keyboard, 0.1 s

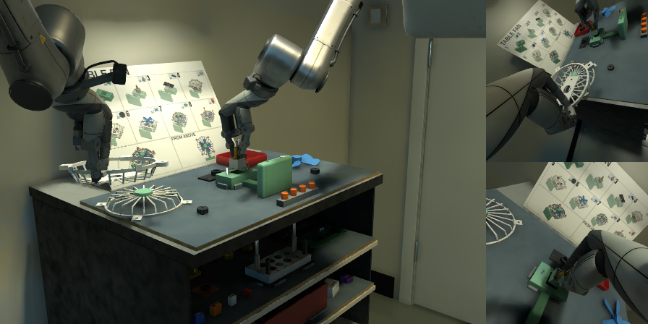R -18 258 1122, 0 100 0, -74 0 68, 1, tips 16 37 134, 17 61 135, 7 49 68, -11 46 60. L -237 214 800, 0 100 0, 1 0 -100, 7, tips 16 -34 134, 17 -66 136, 7 -48 67, -11 -47 60. Camera 346, 0 25 97, 100 2 0

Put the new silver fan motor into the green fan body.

R> d1 f1 x1 L> x7
